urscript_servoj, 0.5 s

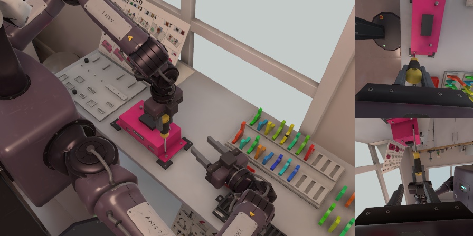R joints 86 100 -115 110 -10 70 54, 374 -269 237, 14 99 -6, -99 14 4, 50. L joints 119 -8 -107 94 -67 28 101, 373 -117 211, -1 1 -100, 100 -3 -1, 31. Torso joints 819. Base. Camera -76 -599 1038, 46 44 -77, 69 -73 0
servoj([1.4994, 1.7426, -2.0157, 1.9256, -0.1671, 1.2172, 0.9389]) # right
rq_move(138) # right
servoj([2.0793, -0.1412, -1.8607, 1.6367, -1.1738, 0.4827, 1.7666]) # left
rq_move(183) # left
set_torso([0.819])
set_base([0.000, 0.000, 0.0000])

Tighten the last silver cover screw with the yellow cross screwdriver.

servoj([1.4988, 1.7433, -2.0162, 1.9246, -0.1671, 1.2191, 0.9376]) # right
servoj([2.0548, -0.1472, -1.8761, 1.6377, -1.1611, 0.4552, 1.7684]) # left
rq_move(255) # left
set_base([0.000, 0.000, 0.0002])
